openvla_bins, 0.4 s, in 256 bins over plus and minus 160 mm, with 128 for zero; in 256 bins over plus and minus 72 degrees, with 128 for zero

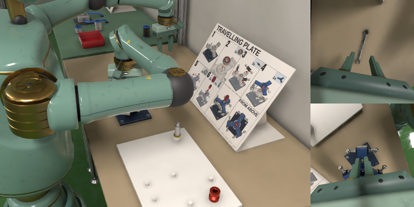R -96 -20 1026, 0 83 56, -100 3 -5, 12. L 44 -241 1339, 0 83 55, -86 28 -43, 44. Base. Camera 640, 0 -83 -56

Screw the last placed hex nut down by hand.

128 128 128 128 128 128 63 128 128 128 128 128 128 102 128 128 128
